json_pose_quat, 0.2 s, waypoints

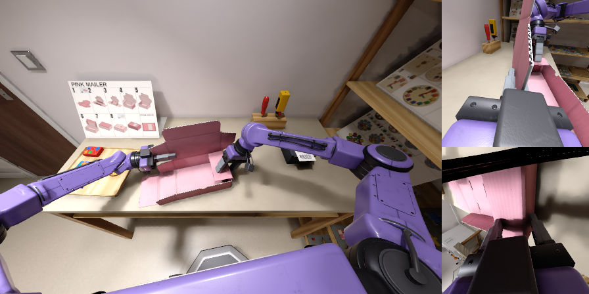R 450 -89 78, -4 48 -88, 17 -86 -48, 61. L 529 120 126, 6 -100 -5, -99 -5 -14, 7. Base. Camera 125 -13 619, 63 -11 -77, -17 -99 0
{"right": {"position": [0.450, -0.089, 0.078], "rotation": [0.250, -0.964, -0.088, 0.000], "gripper": 0.061}, "left": {"position": [0.529, 0.120, 0.126], "rotation": [0.438, 0.490, -0.532, 0.534], "gripper": 0.007}, "base": [0.000, 0.000, 0.000]}

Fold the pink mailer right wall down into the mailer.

{"right": {"position": [0.454, -0.087, 0.076], "rotation": [0.222, -0.971, -0.087, 0.005], "gripper": 0.060}, "left": {"position": [0.529, 0.120, 0.123], "rotation": [0.439, 0.491, -0.531, 0.532], "gripper": 0.000}}
